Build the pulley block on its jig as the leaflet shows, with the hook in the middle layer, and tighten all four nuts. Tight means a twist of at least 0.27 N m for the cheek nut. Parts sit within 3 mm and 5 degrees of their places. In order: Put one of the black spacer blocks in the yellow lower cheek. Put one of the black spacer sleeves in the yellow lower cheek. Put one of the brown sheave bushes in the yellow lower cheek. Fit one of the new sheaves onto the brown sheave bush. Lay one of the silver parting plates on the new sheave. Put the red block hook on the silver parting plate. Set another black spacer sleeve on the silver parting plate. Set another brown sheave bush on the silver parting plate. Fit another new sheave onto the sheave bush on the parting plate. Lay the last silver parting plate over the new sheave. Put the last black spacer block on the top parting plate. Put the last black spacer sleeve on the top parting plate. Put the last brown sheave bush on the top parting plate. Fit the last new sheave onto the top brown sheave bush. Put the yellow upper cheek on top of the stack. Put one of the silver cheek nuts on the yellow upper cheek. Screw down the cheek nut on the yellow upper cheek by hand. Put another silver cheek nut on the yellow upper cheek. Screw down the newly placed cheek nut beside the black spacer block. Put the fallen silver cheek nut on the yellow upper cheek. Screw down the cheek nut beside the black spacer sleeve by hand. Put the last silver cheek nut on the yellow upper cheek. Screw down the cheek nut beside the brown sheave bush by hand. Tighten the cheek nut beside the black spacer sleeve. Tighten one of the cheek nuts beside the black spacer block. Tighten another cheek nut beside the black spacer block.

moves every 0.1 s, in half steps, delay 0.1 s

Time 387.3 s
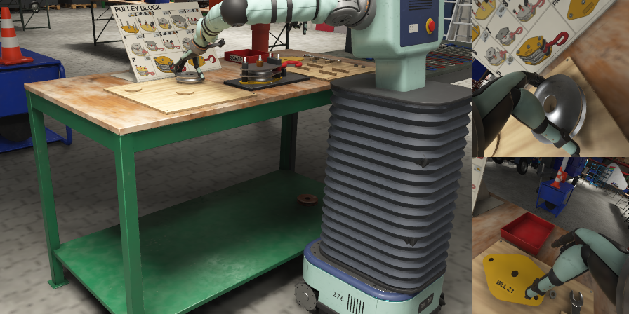C521 R569568808468591473436500577056t513492604i513586605m505537562e664552777 L459598702501600499578498438081t513522597i518402599m503403602e499532619

Lt500502498i499506502m500501499
Lt500499499
Lt500492503i500507502m500500499
Li500504502m500503501
Li500504502
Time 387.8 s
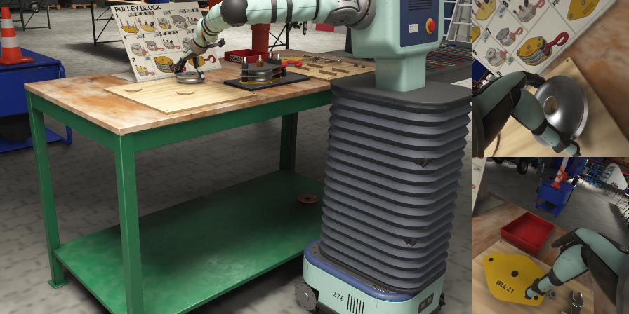C521 R569569809468591473436500577056t513492604i513586605m505537562e664552777 L459598702501600499578498438081t513521597i518406601m503406602e499532619

Li500505502
Lt499497501i500508503m500504501
Lt499497501i500509503
Lt499496502m500505502
Lt499495502i500509504
L502496499
L502494499t499492503i499510504m500505501
L502494500t500492503i499512504m500506501
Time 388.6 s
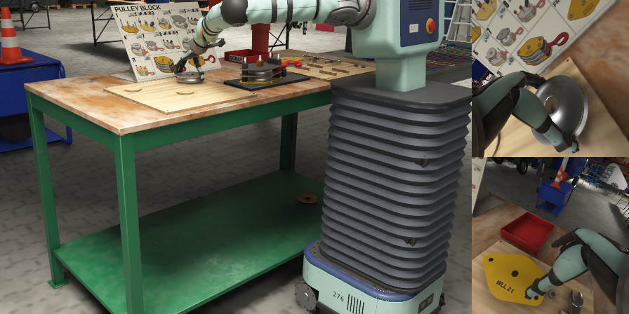C521 R569569808468591473436500577056t513492604i513586605m505537562e664552777 L460598702501600499578499438081t513518599i518404601m503406604e499532619

L502492499t500491503i499513504
L502488499t500490503m501507501
L502486499t499488504i500513504
L502486499
L502486499t499487504i499515504m500508501
